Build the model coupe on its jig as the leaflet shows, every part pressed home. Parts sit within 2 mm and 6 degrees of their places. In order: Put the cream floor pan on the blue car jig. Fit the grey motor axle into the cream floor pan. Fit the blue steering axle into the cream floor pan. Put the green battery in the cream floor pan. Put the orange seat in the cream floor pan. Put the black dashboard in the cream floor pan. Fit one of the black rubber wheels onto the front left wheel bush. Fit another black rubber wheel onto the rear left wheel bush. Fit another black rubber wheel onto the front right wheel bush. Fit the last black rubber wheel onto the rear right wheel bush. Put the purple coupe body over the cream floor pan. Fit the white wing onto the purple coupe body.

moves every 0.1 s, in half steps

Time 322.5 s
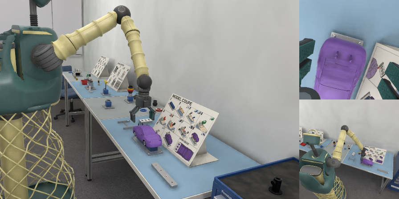C515 R498626599500600500590500544110e454475662

R484496590
R486498590
R494500588
R499504591
R507506591
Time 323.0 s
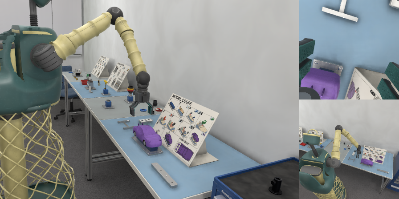C515 R495626624500600499590500544110e440477680

R513508589e473500527
R515508589e482486504
R515510591e487482497
R516510593e491486498
R517508590e491496506
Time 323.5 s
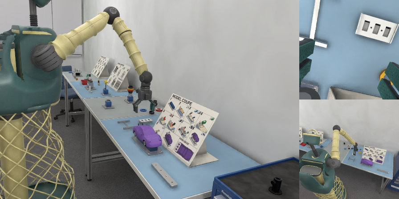C515 R500629649500600499590500544110e435476685

R515512583e493508512
R512520569e503508503
R508522550
R503522532
R502514516
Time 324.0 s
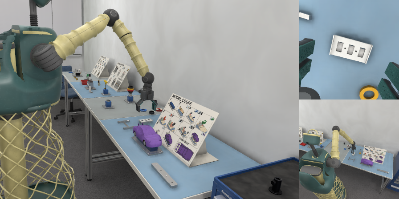C515 R502634666500600500590501544110e434480689

R501502506
hold
hold
R500512500500498500500
R498526500e520510489
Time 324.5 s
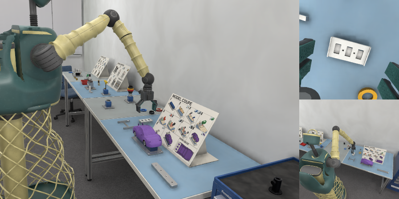C515 R503635667500600500590500545110e435481689

R498540499500498500500
R499548496502496500500
R500552498
R499550502
R499538502
